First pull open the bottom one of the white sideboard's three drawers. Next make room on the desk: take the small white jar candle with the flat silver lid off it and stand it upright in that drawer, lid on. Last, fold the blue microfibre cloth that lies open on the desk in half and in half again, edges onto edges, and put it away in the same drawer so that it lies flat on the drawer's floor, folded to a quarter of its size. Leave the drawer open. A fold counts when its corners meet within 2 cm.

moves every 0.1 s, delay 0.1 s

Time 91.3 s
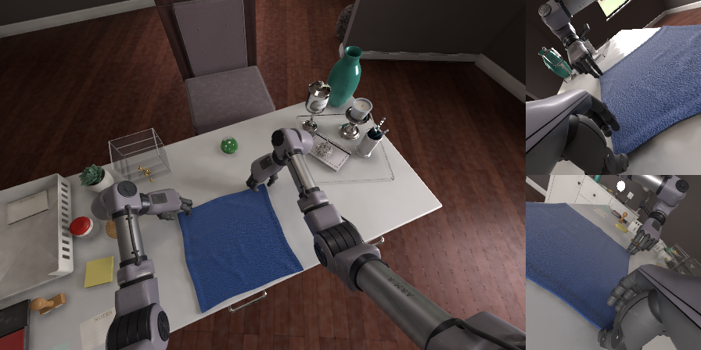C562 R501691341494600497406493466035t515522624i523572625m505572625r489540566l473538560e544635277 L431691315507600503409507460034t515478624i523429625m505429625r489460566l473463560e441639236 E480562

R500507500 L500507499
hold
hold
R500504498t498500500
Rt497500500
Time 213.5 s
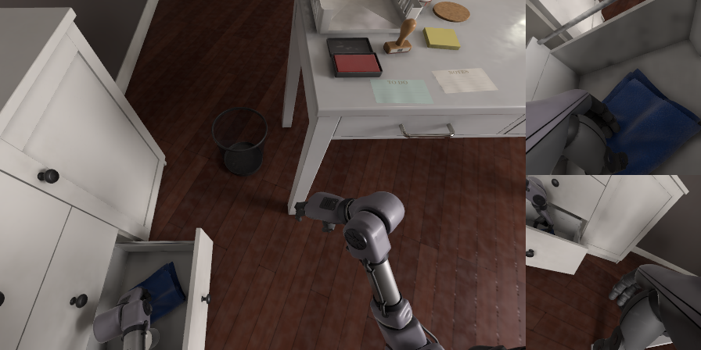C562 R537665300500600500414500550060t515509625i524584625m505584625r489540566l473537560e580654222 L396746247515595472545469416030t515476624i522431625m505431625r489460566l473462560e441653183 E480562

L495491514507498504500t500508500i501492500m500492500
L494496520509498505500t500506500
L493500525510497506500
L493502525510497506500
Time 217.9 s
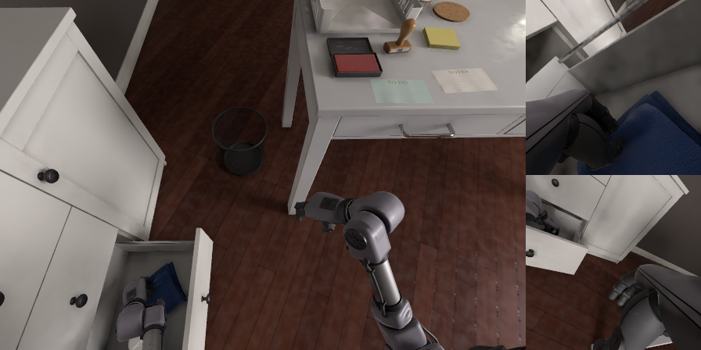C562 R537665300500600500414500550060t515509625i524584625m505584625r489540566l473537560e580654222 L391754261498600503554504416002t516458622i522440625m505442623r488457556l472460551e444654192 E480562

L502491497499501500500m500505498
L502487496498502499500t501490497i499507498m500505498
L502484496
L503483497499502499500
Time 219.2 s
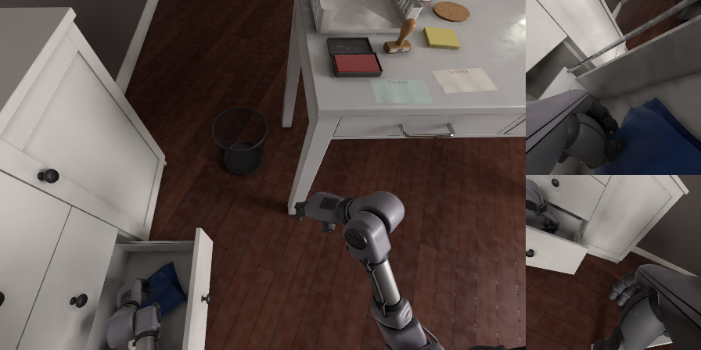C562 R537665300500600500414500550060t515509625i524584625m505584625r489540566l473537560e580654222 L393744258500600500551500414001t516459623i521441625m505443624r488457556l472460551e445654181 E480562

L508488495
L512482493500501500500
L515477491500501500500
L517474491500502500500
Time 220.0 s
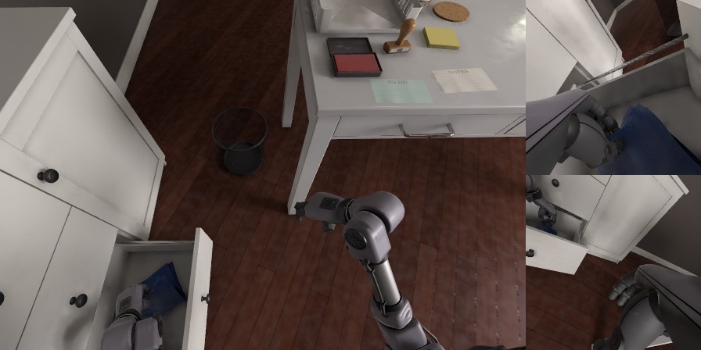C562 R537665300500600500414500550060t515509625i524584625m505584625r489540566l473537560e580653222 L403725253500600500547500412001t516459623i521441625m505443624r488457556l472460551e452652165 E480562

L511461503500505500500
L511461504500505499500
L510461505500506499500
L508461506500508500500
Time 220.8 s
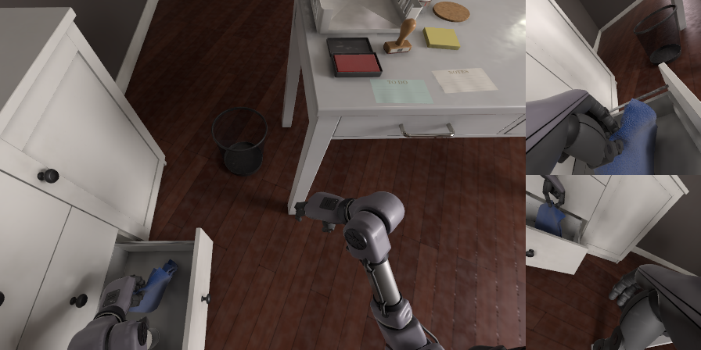C562 R537665300500600500414500550060t515509625i524584625m505584625r489540566l473537560e580653222 L411693257499600502529502404001t517458623i522441625m505443624r488457556l472460551e450650159 E480562

L504461511502510500500
L503463512502509500500
L503465513501508499500
L502466515501507499500
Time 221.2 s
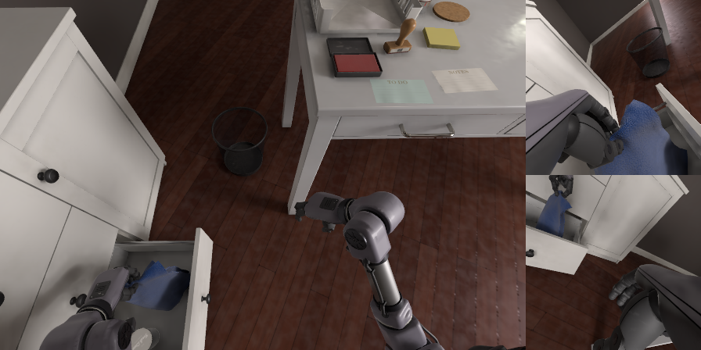C562 R537665300500600500414500550060t515509625i524584625m505584625r489540566l473537560e580654222 L413677262499600504516504401001t517458623i522441625m505443624r488457556l472460551e443649161 E480562

L502466516501507500500
L502467516501507500500
L502468515501507500500
L501469514501507500500
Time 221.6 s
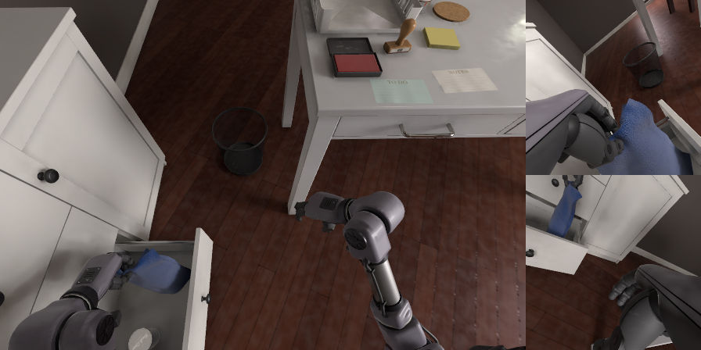C562 R537665300500600500414500550060t515509625i524584625m505584625r489540566l473537560e580654222 L413665267499600505507505400001t517458623i522441625m505443624r488457556l472460551e436650170 E480562

L501474511501506500500
L501481508501504500500
L501489505500503499500
hold
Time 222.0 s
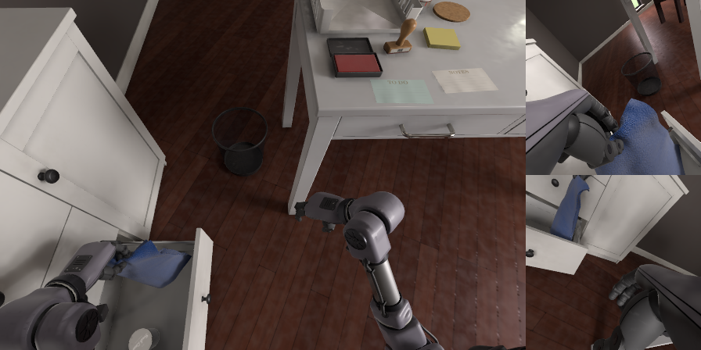C562 R537665300500600500414500550060t515509625i524584625m505584625r489540566l473537560e580654222 L414654272499600507499507400001t517458623i522441625m505443624r488457556l472460551e430650178 E480562

hold
hold
hold
hold
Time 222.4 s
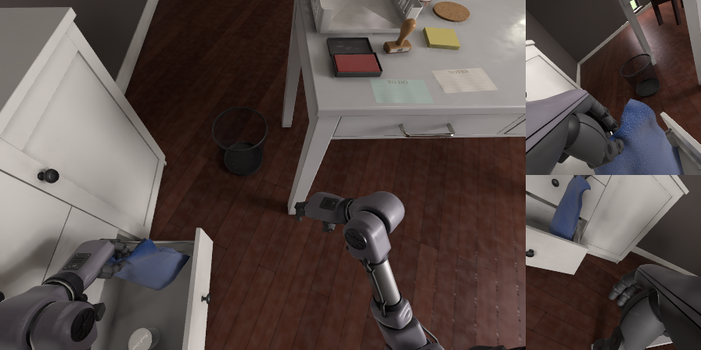C562 R537665300500600500414500550060t515509625i524584625m505584625r489540566l473537560e580654222 L414653273500600506497506400001t517458623i522441625m505444624r488457556l472460551e428649179 E480562

hold
hold
hold
hold
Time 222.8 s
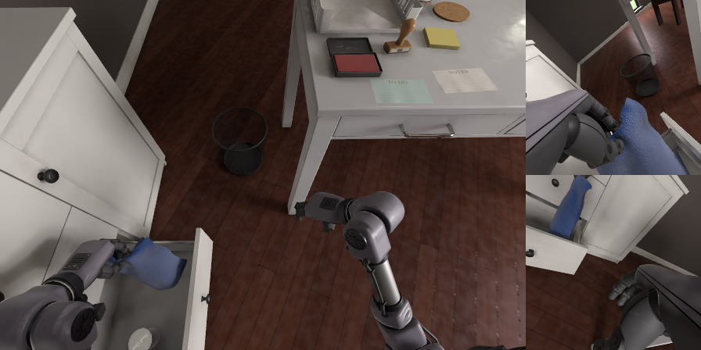C562 R537665300500600500414500550060t515509625i524584625m505584625r489540566l473537560e580654222 L414653273500600506497506400001t517458623i522441625m505444624r488457556l472460551e428649179 E480562

hold
hold
hold
hold
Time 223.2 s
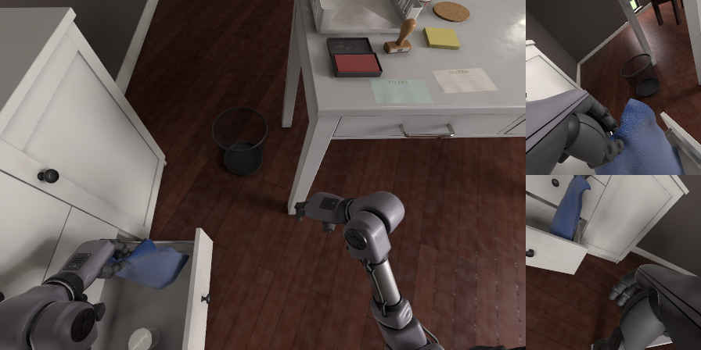C562 R537665300500600500414500550060t515509625i524584625m505584625r489540566l473537560e580654222 L414653273500600506497506400001t517458623i522441625m505444624r488457556l472460551e428649179 E480562

hold
hold
hold
hold
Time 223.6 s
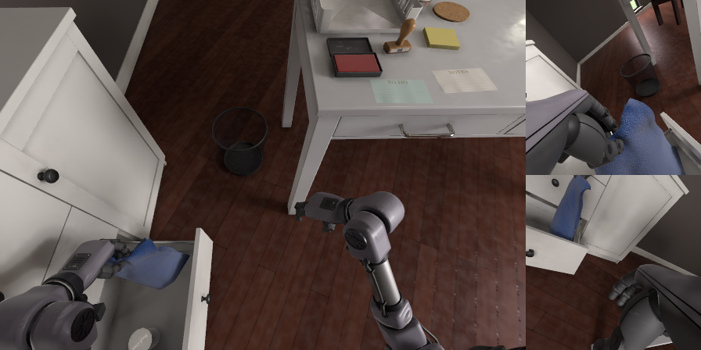C562 R537665300500600500414500550060t515509625i524584625m505584625r489540566l473537560e580654222 L414653273500600506497506400001t517458623i522441625m505444624r488457556l472460551e428649179 E480562

hold
hold
R500499500 L500499500
R500497500 L500496500
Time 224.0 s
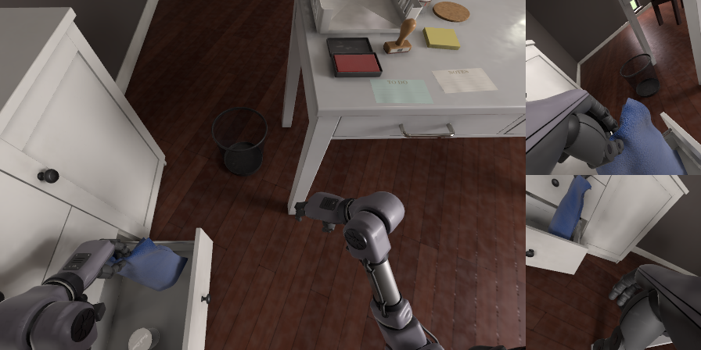C562 R537665300500600500414500550060t515509625i524584625m505584625r489540566l473537560e580654222 L414653273500600506497506400001t517458623i522441625m505444624r488457556l472460551e428649179 E480562

R500493500e500493500 L500493500e501494500
R500490500e500488499 L500489500e503489499
R500487500e500484499 L500486500e503485499
R500484500e500483500 L500484500e501483499
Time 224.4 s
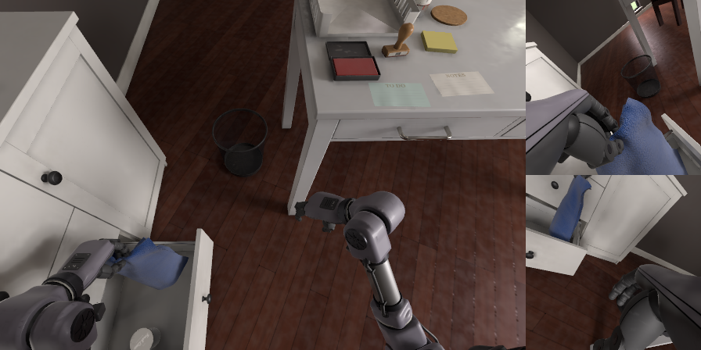C562 R537665300500600500414500550060t515509625i524584625m505584625r489540566l473537560e580654222 L414653273500600507497507400001t517458623i522441625m505444624r488457556l472460551e428650179 E480562

R500480500e500480500 L500480500e501480499
R500477500e500478501 L499477500e500478500
R500474500e500478502 L499474500e498477501
R500473500e500478503 L500473500e497477501
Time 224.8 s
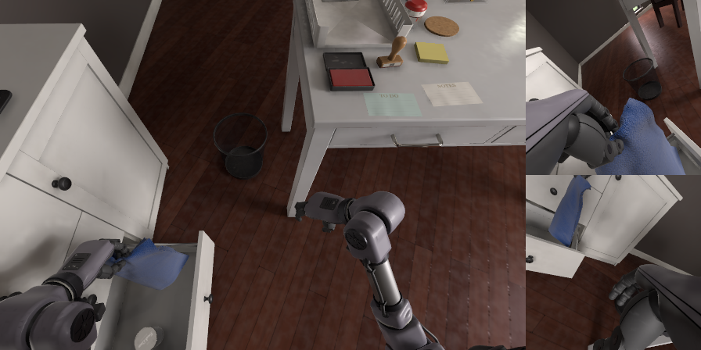C562 R537665300500600500414500550060t515509625i524584625m505584625r489540566l473537560e580655222 L414653272500600506498506400001t517458623i522441625m505444624r488457556l472460551e428650179 E480562

R500475500e500478502 L500474500501500500500e499478501
R500477500e500478501 L500477500e500478500
R500479500e500479500 L500479500500500500500e501479500
R500479500e500478500 L500479500e500479501
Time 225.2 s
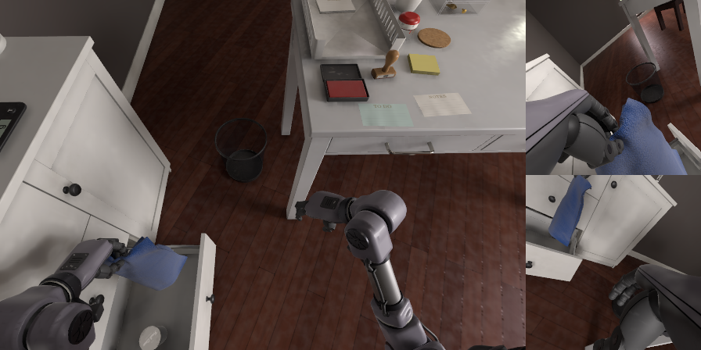C562 R537663300500600500414500550060t515509625i524584625m505584625r489540566l473537560e580654223 L414651273500600507498507400001t517458623i522441625m505444624r488457556l472460551e427649179 E480562

R500479500e500479500 L500479500e500479500
R500477500e500478501 L500477500e499478500
R500479500e500478500 L500479500e500478500
R500479500e500478500 L500479500e500478500
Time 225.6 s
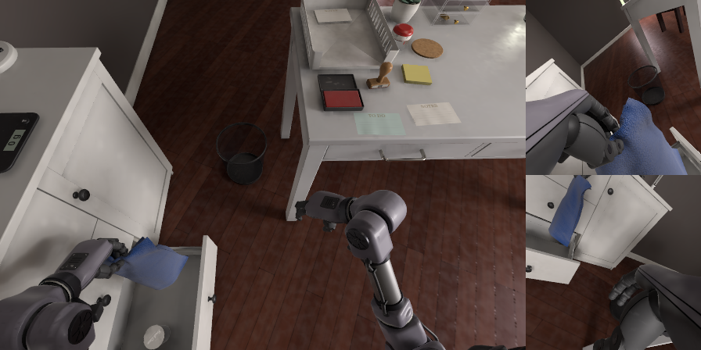C562 R537663300500600500414500550060t515509625i524584625m505584625r489540566l473537560e580655223 L414651273500600507498507400001t517458623i522441625m505444624r488457556l472460551e427650179 E480562

R500479500e500479500 L500479500e500479500
R500479500e500479500 L500479500e500479500
R500480500e500479499 L500480500e500479500
R500478500e500479500 L500478500e500478500
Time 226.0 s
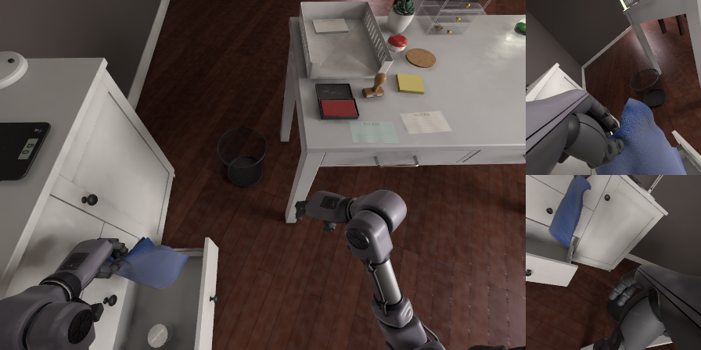C562 R537663300500600500414500550060t515509625i524584625m505584625r489540566l473537560e580653223 L414651273500600507498507400001t517458623i522441625m505444624r488457556l472460551e427649179 E480562

R500478500e500478500 L500478500e500478500
R500479500e500478500 L500478500e500478500
R500480500e500478499 L500479500e500478500
R500478500e500478501 L500477500e499478500
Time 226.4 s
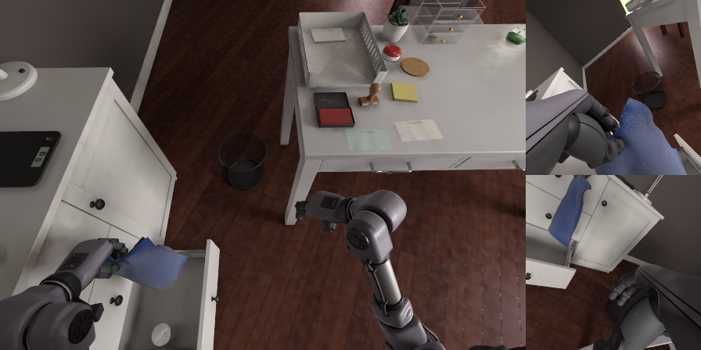C562 R537663300500600500414500550060t515509625i524584625m505584625r489540566l473537560e580655223 L414651273500600507498507400001t517458623i522441625m505444624r488457556l472460551e427650179 E480562

R500478500e500479501 L500478500e500478500
R500478500e500478500 L500478500e500478500
R500479500e500478499 L500480500e501478499
R500478500e500478500 L500479500e500478500
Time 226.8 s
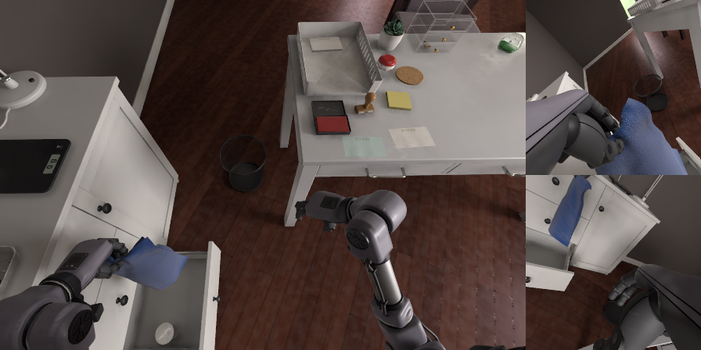C562 R537663300500600500414500550060t515509625i524584625m505584625r489540566l473537560e580655223 L414651273500600507498507400001t517458623i522441625m505444624r488457556l472460551e427650179 E480562

R500479500e500478500 L500478500e500478500
R500477501e500478501 L500476500e499477501
R500479500e500478500 L500478500e500478500
R500478500e500478500 L500478500e500478500
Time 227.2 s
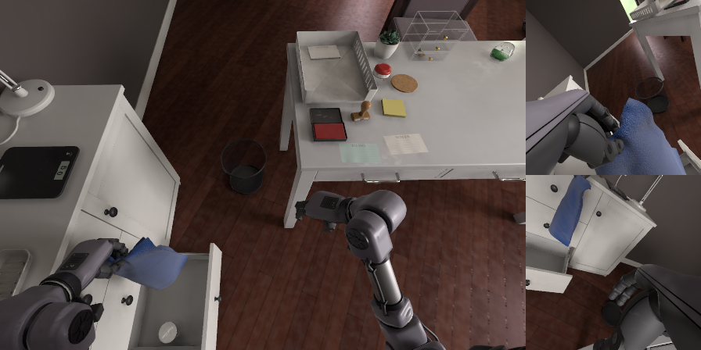C562 R537663300500600500414500550060t515509625i524584625m505584625r489540566l473537560e580654223 L414651273500600507498507400001t517458623i522441625m505444624r488457556l472460551e427649179 E480562

R500479500e499479500 L500479500e500478500
R500478500e499479500 L500479500e500479500
R500479500e500479500 L499479500e500479500
R500479500e500479500 L500479500e500479500
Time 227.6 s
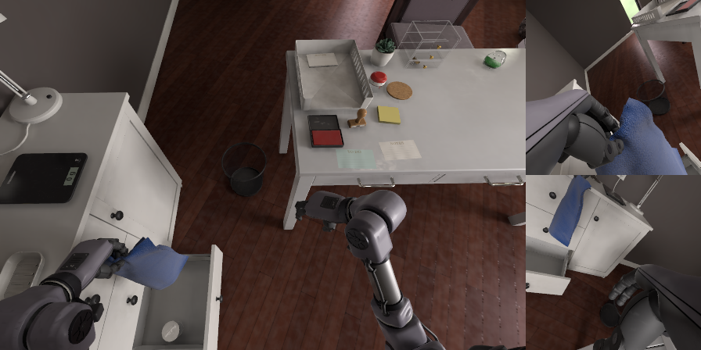C562 R537663300500600500414500550060t515509625i524584625m505584625r489540566l473537560e580654223 L414651273500600507498507400001t517458623i522441625m505444624r488457556l472460551e427649179 E480562

R500478500e500478500 L500478500e500478500
R500478500e500478500 L500478500e500478500
R500478500e500478500 L500478500e500478500
R500479500e500478500 L500478500e500478500
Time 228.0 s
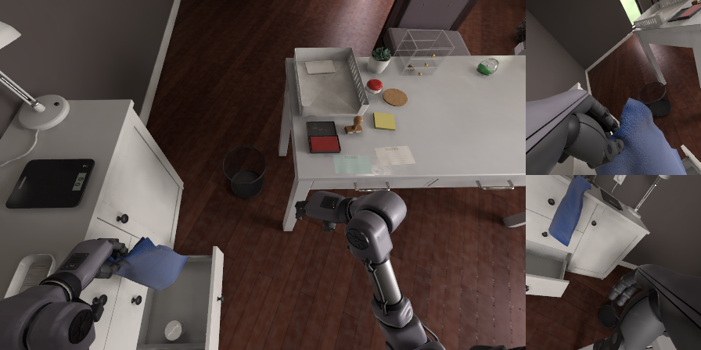C562 R537663300500600500414500550060t515509625i524584625m505584625r489540566l473537560e580653223 L414651273500600507498507400001t517458623i522441625m505444624r488457556l472460551e427649179 E480562

R500478500e500478500 L500478500e500478500
R500479500e500479500 L500479500e500479500
R500479500e500479499 L500479500e501479500
R500482500e499478498 L500482500e503479499
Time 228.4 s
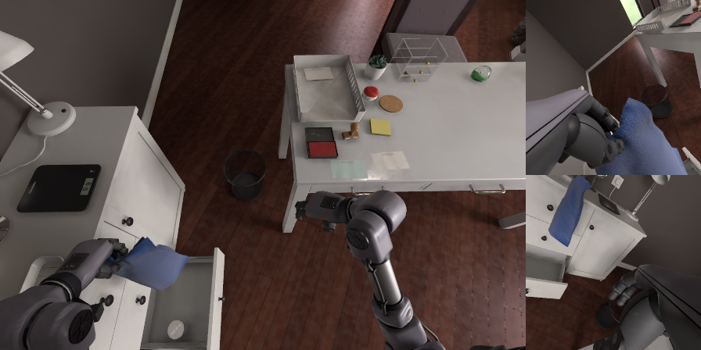C562 R537663300500600500414500550060t515509625i524584625m505584625r489540566l473537560e580654223 L414651273500600507498507400001t517458623i522441625m505444624r488457556l472460551e427649179 E480562

R500487500e499480496 L500486500e504482498
R500490500e499486498 L500490500e502486499
R500494500e500493499 L500493500e501493500
R500496500
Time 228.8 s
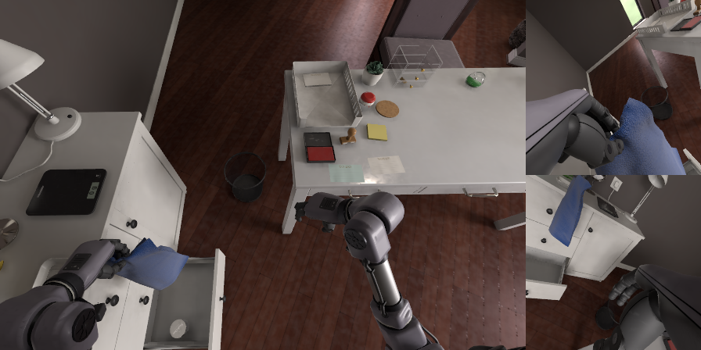C562 R537665300500600500414500550060t515509625i524584625m505584625r489540566l473537560e580654222 L414653273500600507498507400001t517458623i522441625m505444624r488457556l472460551e428649179 E480562

hold
hold
hold
hold
hold
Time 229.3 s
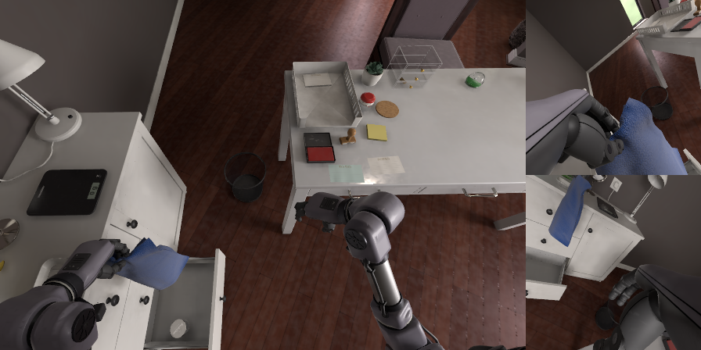C562 R537665300500600500414500550060t515509625i524584625m505584625r489540566l473537560e580653222 L414653273500600507498507400001t517458623i522441625m505444624r488457556l472460551e428649179 E480562

R500497500 L500497500
R500492500e500493500 L500492500e500493500
R500486500e500485499 L500486500e501486500
R500481500e500479499 L500481500e501480500
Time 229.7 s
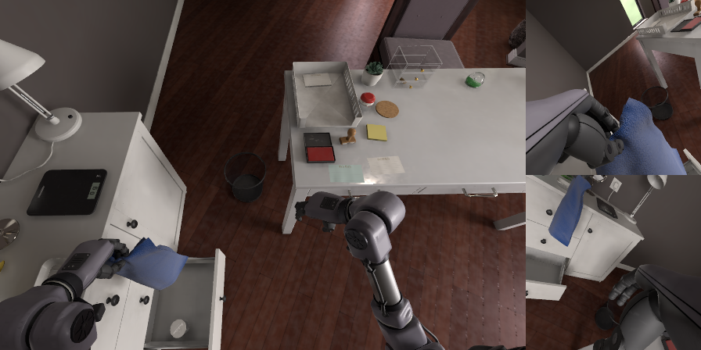C562 R537664300500600500414500550060t515509625i524584625m505584625r489540566l473537560e580653222 L414652272500600507498507400001t517458623i522441625m505444624r488457556l472460551e428649179 E480562

R500477500e500479501 L500477500e499478501
R500473500e500478503 L500473500e496477502
R500474501e500478503 L500473501e496477502
R500476500e500478501 L500476500e498478501
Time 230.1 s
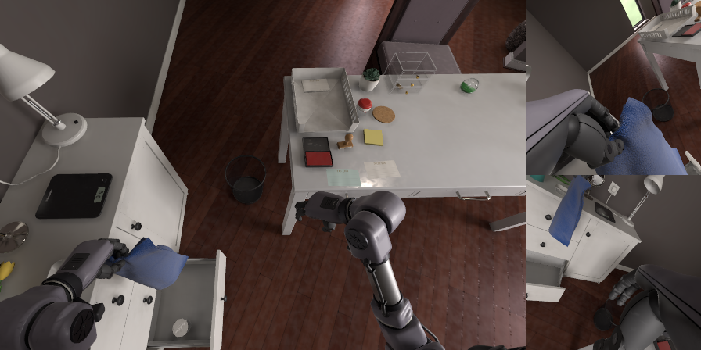C562 R537664300500600500414500550060t515509625i524584625m505584625r489540566l473537560e580653222 L414652273500600507498507400001t517458623i522441625m505444624r488457556l472460551e428649179 E480562

R500480500e500479499 L500480500e500479500
R500480500e500479499 L500480500e500479500
R500478500e500478500 L500478500e500478500
R500477500e500478500 L500477500e499478500
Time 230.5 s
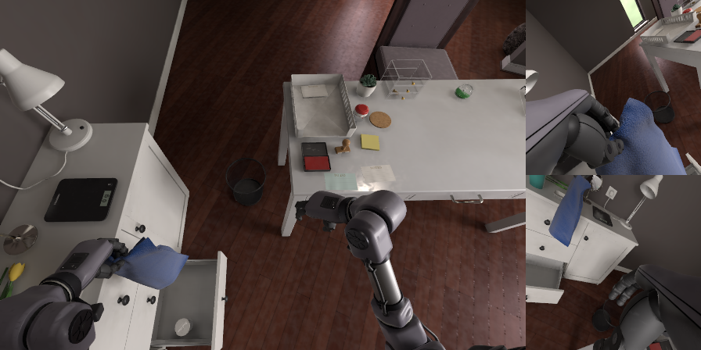C562 R537663300500600500414500550060t515509625i524584625m505584625r489540566l473537560e580653223 L414651273500600507498507400001t517458623i522441625m505444624r488457556l472460551e427649179 E480562

R500478500e500478500 L500477500e499478500
R500479500e500479500 L500479500e500479500
R500479500e500479500 L500479500e500479500
R500479500e500479500 L500480500e500479500
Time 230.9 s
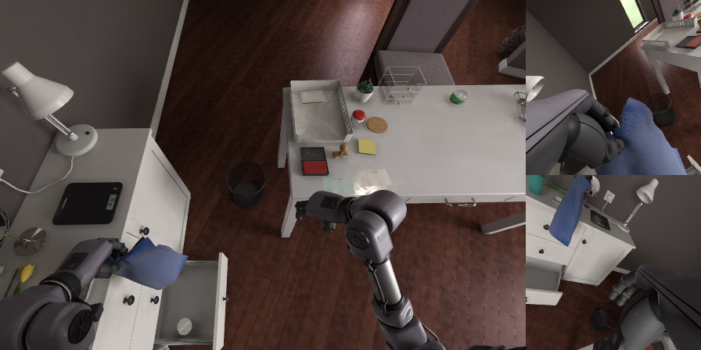C562 R537663300500600500414500550060t515509625i524584625m505584625r489540566l473537560e580653223 L414651273500600507498507400001t517458623i522441625m505444624r488457556l472460551e427649179 E480562

R500479500e500479500 L500479500e500479500
R500480500e499478499 L500479500e501478499
R500478500e500478499 L500478500e500478500
R500480500e500478499 L500480500e501478499
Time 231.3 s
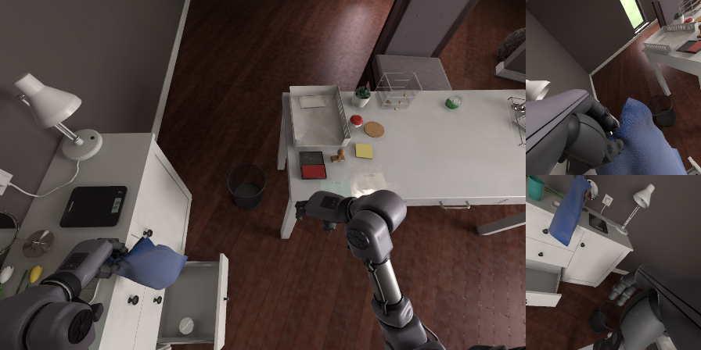C562 R537663300500600500414500550060t515509625i524584625m505584625r489540566l473537560e580653223 L414651273500600507498507400001t517458623i522441625m505444624r488457556l472460551e427649179 E480562

R500483500e499478497 L500483500e503479498
R500490500e499484496 L500489500e504485498
hold
hold
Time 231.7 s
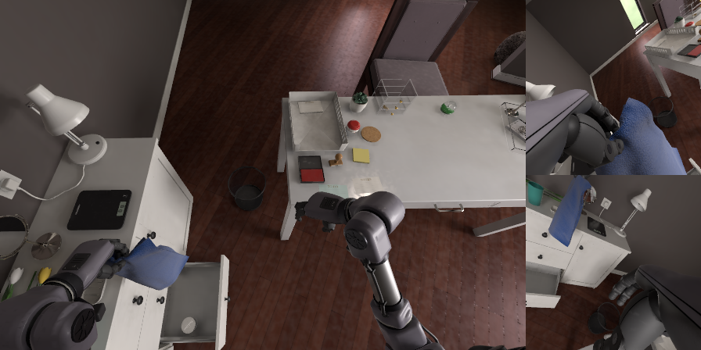C562 R537665300500600500414500550060t515509625i524584625m505584625r489540566l473537560e580653222 L414653273500600507498507400001t517458623i522441625m505444624r488457556l472460551e428649179 E480562

hold
hold
hold
hold
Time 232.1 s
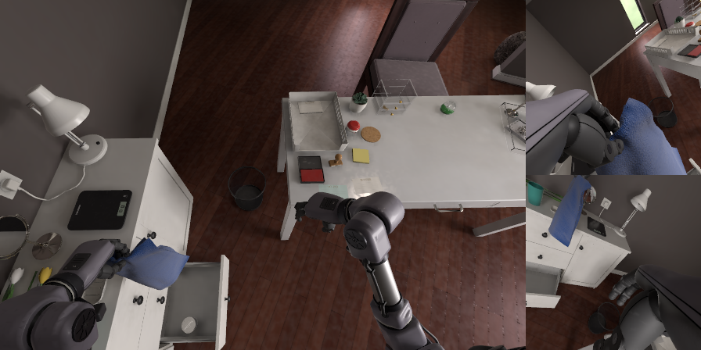C562 R537665300500600500414500550060t515509625i524584625m505584625r489540566l473537560e580653222 L414653273500600507498507400001t517458623i522441625m505444624r488457556l472460551e428649179 E480562

E502500
E519499
E548497
E581495
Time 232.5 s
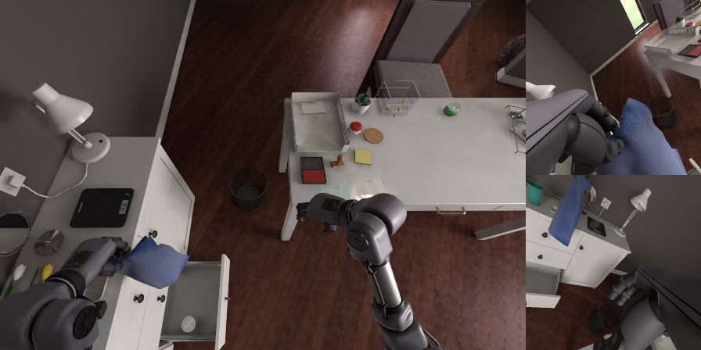C562 R539665299500600500415500553060t515509625i524584625m505584625r489540566l473537560e580654219 L415653275500600507494507400001t517458623i522441625m505444624r488457556l472460551e427649181 E482562

E603493
E604493
E583494
hold
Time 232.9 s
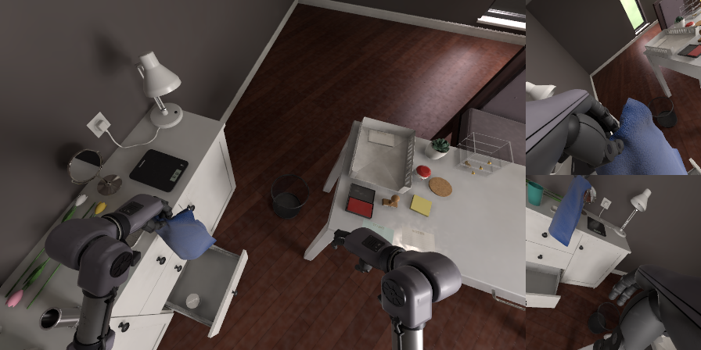C561 R559665281500600500439500579060t515509625i524584625m505584625r489540566l473537560e569654193 L434653302503600506461507408001t517458623i522441625m505444624r488457556l472460551e413650209 E502561

hold
hold
hold
hold
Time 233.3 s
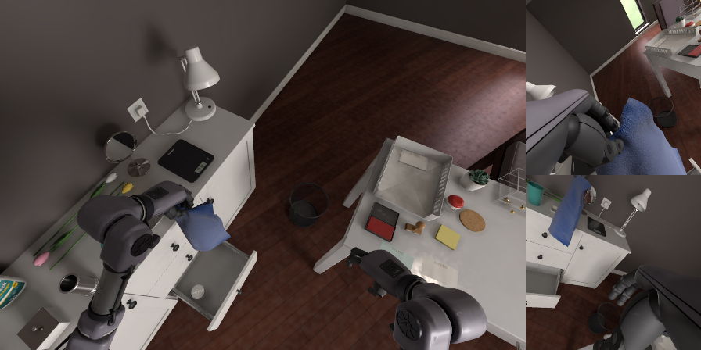C560 R566666271500600500453500588060t515509625i524584625m505584625r489540566l473537560e561654182 L447653312504600506446507416001t517458623i522441625m505444624r488457556l472460551e410650224 E512560

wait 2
B500499500
B500497499
B501492498
B501488497
B502483496
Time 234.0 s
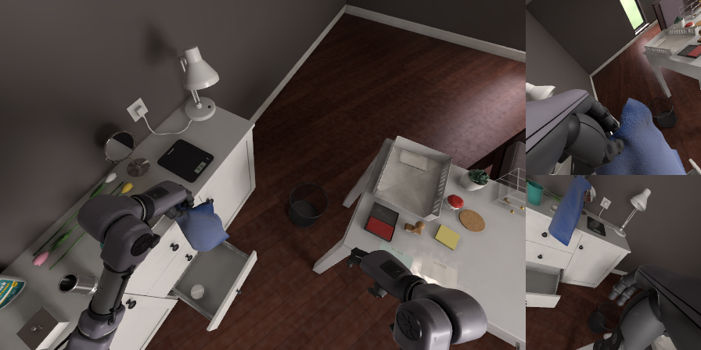C560 R566666271500600500453500588060t515509625i524584625m505584625r489540566l473537560e561654181 L447653312504600506446507416001t517458623i522441625m505444624r488457556l472460551e410650225 E512560

B502478494
B503474493
B503469492
B504464491
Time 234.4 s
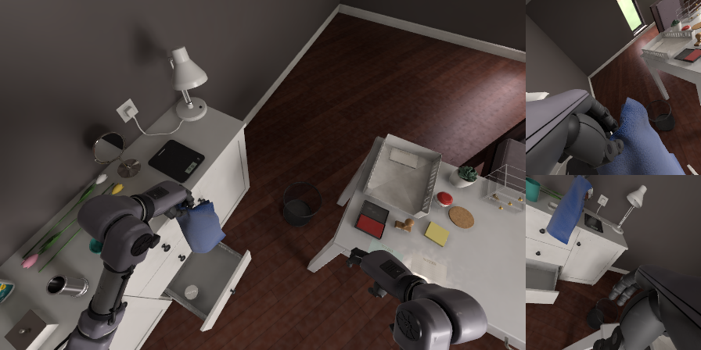C560 R566666271500600500453500588060t515509625i524584625m505584625r489540566l473537560e563654181 L447653312504600506446507416001t517458623i522441625m505444624r488457556l472460551e411650225 E512560

B504461489
B505458488
B505453487
B505448487
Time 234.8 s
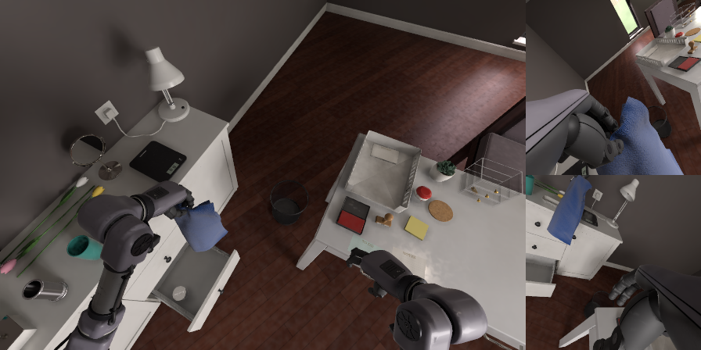C560 R566666271500600500453500588060t515509625i524584625m505584625r489540566l473537560e561654181 L447653312504600506446507416001t517458623i522441625m505444624r488457556l472460551e410650225 E512560

B505445486
B506442485
B506440484
B506437483
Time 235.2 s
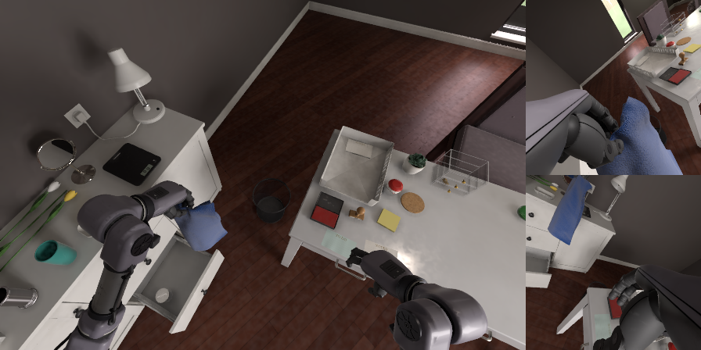C560 R566666271500600500453500588060t515509625i524584625m505584625r489540566l473537560e564654181 L447653312504600506446507416001t517458623i522441625m505444624r488457556l472460551e413650225 E512560

B506432482
B507431481
B507429481
B507426480
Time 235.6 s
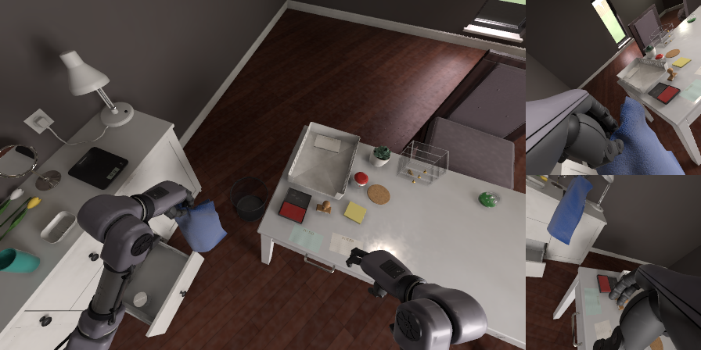C560 R566666271500600500453500588060t515509625i524584625m505584625r489540566l473537560e565654181 L447653312504600506446507416001t517458623i522441625m505444624r488457556l472460551e413650225 E512560

B507425480
B507423480
B507424480
B507422479
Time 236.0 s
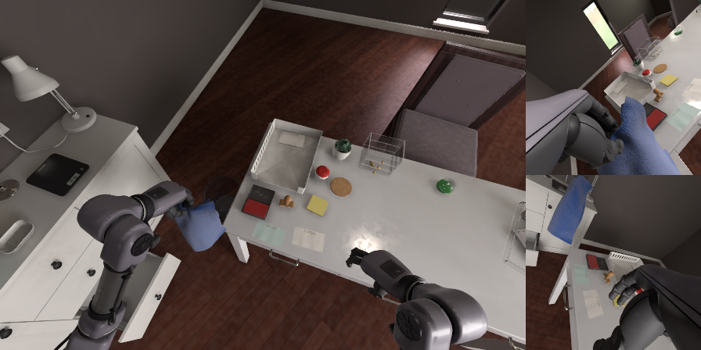C560 R566666271500600500453500588060t515509625i524584625m505584625r489540566l473537560e561654181 L447653312504600506446507416001t517458623i522441625m505444624r488457556l472460551e410650225 E512560

B508421479
B508421479
B508420479
B507422479
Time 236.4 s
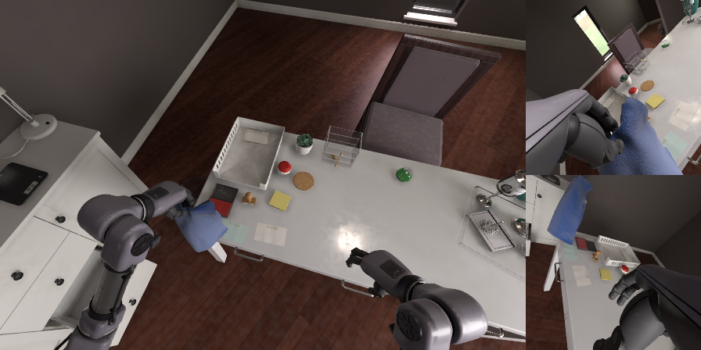C560 R565666271500600500453500588060t515509625i524584625m505584625r489540566l473537560e561654181 L447653312503600506446507416001t517458623i522441625m505444624r488457556l472460551e410650225 E512560

B507421479
B507423480
B507424480
B507426480
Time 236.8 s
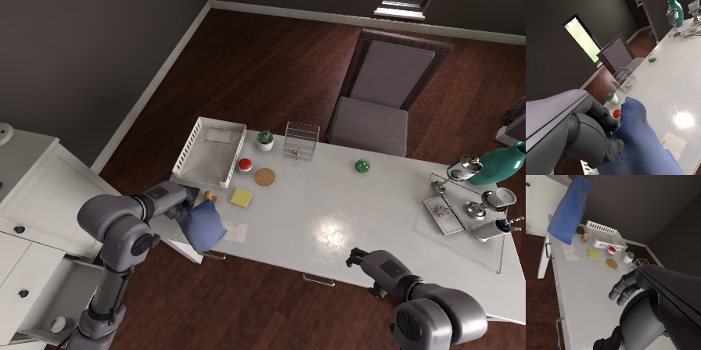C560 R566666271500600500453500588060t515509625i524584625m505584625r489540566l473537560e561654181 L447653312504600506446507416001t517458623i522441625m505444624r488457556l472460551e410650225 E512560

R499500500 L499500500 B507427480
B507429481
B507431482
B506433483
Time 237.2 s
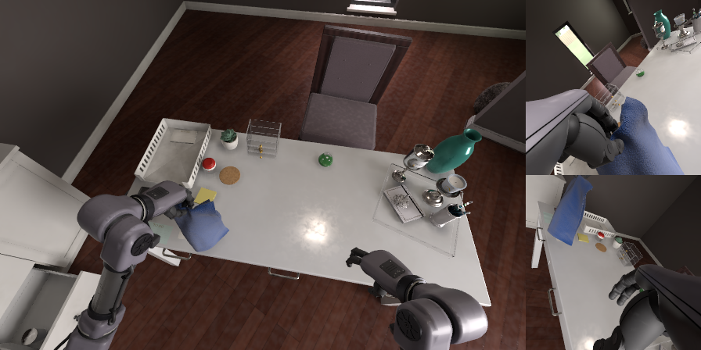C560 R566666271500600500453500588060t515509625i524584625m505584625r489540566l473537560e561654181 L447653312504600506446507416001t518458623i522441625m505444624r488457556l472460551e409650225 E512560

B506436483
B506440484
B506442485
B505446486
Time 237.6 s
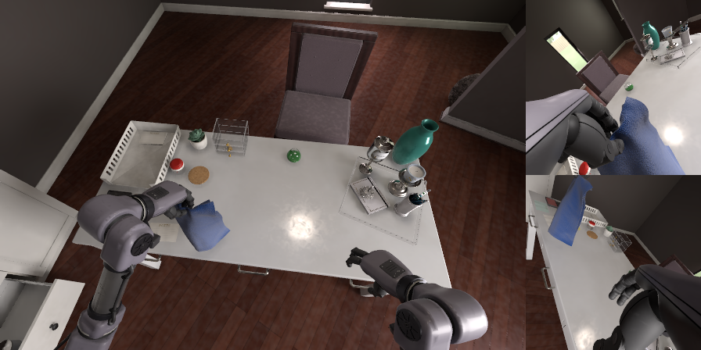C560 R566666271500600500453500588060t515509625i524584625m505584625r489540566l473537560e561654182 L447653312504600506446507416001t518458623i522441625m505444624r488457556l472460551e409650225 E512560

B505450486
B505454487
B505457489
B504460490
